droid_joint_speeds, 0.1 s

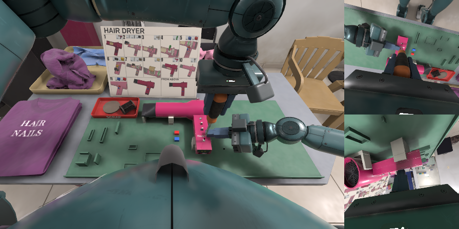R joints 45 74 -78 125 122 -20 -69, 354 -124 93, 24 86 -46, -96 27 0, 0. L joints 109 -3 -92 93 109 -86 93, 336 -105 237, 0 0 -100, 3 100 0, 29. Torso joints 407. Base. Head 0 52. Camera 105 0 508, 62 0 -78, 0 -100 0

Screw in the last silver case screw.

[0.01, 0.00, -0.01, 0.00, -0.01, 0.00, 0.01, 1.00, 0.16, 0.09, -0.13, 0.15, 0.11, 0.22, 2.21, 1.00, 0.000, 0.000, 0.000, 0.00, 0.00, 0.00]
